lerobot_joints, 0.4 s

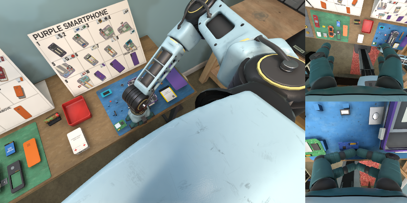R joints 81 40 -127 122 -123 59 14, 300 -140 828, 0 0 -100, -16 -99 0, 0, tips 19 -8 109, 19 8 110, -19 7 109, -19 -7 109. L joints 121 28 -88 67 -70 115 -47, 508 172 1317, 0 0 -100, 0 -100 0, 112, tips 19 66 131, 19 -66 131, -19 -66 131, -19 66 131. Torso joints 781. Base. Head -40 64. Camera 102 -43 1461, 33 -28 -90, -65 -76 0
{"right_j1.pos": 80.9, "right_j2.pos": 39.5, "right_j3.pos": -127.4, "right_j4.pos": 122.1, "right_j5.pos": -123.1, "right_j6.pos": 59.3, "right_j7.pos": 13.8, "right_grip.pos": 0, "right_thumb_x.pos": 18.6, "right_thumb_y.pos": -7.6, "right_thumb_z.pos": 108.8, "right_index_x.pos": 18.6, "right_index_y.pos": 8.1, "right_index_z.pos": 109.5, "right_middle_x.pos": -18.6, "right_middle_y.pos": 6.6, "right_middle_z.pos": 109.1, "right_ring_x.pos": -18.6, "right_ring_y.pos": -6.6, "right_ring_z.pos": 109.1, "left_j1.pos": 120.5, "left_j2.pos": 28.5, "left_j3.pos": -88.0, "left_j4.pos": 66.9, "left_j5.pos": -70.4, "left_j6.pos": 115.1, "left_j7.pos": -46.7, "left_grip.pos": 100, "left_thumb_x.pos": 18.6, "left_thumb_y.pos": 66.1, "left_thumb_z.pos": 131.0, "left_index_x.pos": 18.6, "left_index_y.pos": -66.1, "left_index_z.pos": 131.0, "left_middle_x.pos": -18.6, "left_middle_y.pos": -66.1, "left_middle_z.pos": 131.0, "left_ring_x.pos": -18.6, "left_ring_y.pos": 66.1, "left_ring_z.pos": 131.0, "t1.pos": 780.9, "forward.pos": 0.0, "left.pos": 0.0, "turn_left.pos": 0.0, "pan.pos": -40.4, "tilt.pos": 63.9}

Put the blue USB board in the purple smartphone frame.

{"right_j1.pos": 82.3, "right_j2.pos": 40.9, "right_j3.pos": -127.2, "right_j4.pos": 123.8, "right_j5.pos": -122.1, "right_j6.pos": 60.1, "right_j7.pos": 13.2, "right_grip.pos": 0, "right_thumb_x.pos": 18.6, "right_thumb_y.pos": -3.0, "right_thumb_z.pos": 106.5, "right_index_x.pos": 18.6, "right_index_y.pos": 0.1, "right_index_z.pos": 103.8, "right_middle_x.pos": -18.6, "right_middle_y.pos": 0.9, "right_middle_z.pos": 104.7, "right_ring_x.pos": -18.6, "right_ring_y.pos": -0.9, "right_ring_z.pos": 104.7, "left_j1.pos": 120.6, "left_j2.pos": 28.5, "left_j3.pos": -88.0, "left_j4.pos": 66.9, "left_j5.pos": -70.4, "left_j6.pos": 115.1, "left_j7.pos": -46.6, "left_grip.pos": 100, "left_thumb_x.pos": 18.6, "left_thumb_y.pos": 66.1, "left_thumb_z.pos": 131.0, "left_index_x.pos": 18.6, "left_index_y.pos": -66.1, "left_index_z.pos": 131.0, "left_middle_x.pos": -18.6, "left_middle_y.pos": -66.1, "left_middle_z.pos": 131.0, "left_ring_x.pos": -18.6, "left_ring_y.pos": 66.1, "left_ring_z.pos": 131.0, "t1.pos": 780.9, "forward.pos": 0.2, "left.pos": -0.1, "turn_left.pos": 0.0, "pan.pos": -40.4, "tilt.pos": 63.9}
